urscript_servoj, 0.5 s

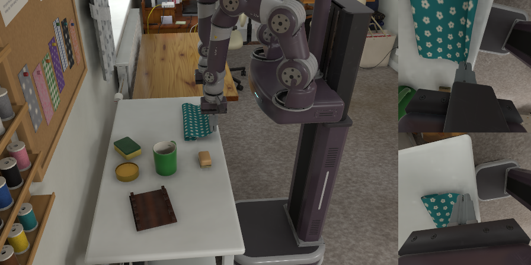R joints 6 19 42 118 -3 2 -93, 302 -215 55, -2 0 -100, -100 0 2, 2. L joints -34 20 44 108 -2 8 -54, 300 31 55, 0 0 -100, -100 1 0, 2. Torso joints 730. Base. Camera 434 1219 833, -6 -83 -56, -100 7 -1
servoj([0.1055, 0.3291, 0.7412, 2.0544, -0.0580, 0.0351, -1.6190]) # right
rq_move(249) # right
servoj([-0.5876, 0.3443, 0.7721, 1.8791, -0.0434, 0.1436, -0.9489]) # left
rq_move(249) # left
set_torso([0.730])
set_base([0.000, 0.000, 0.0000])

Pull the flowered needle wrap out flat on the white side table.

servoj([0.1159, 0.3573, 0.8927, 1.9736, -0.0199, -0.0715, -1.6683]) # right
rq_move(211) # right
servoj([-0.6141, 0.4157, 0.8470, 1.8395, -0.0620, 0.0304, -0.9107]) # left
rq_move(205) # left
set_base([0.000, 0.000, -0.0001])
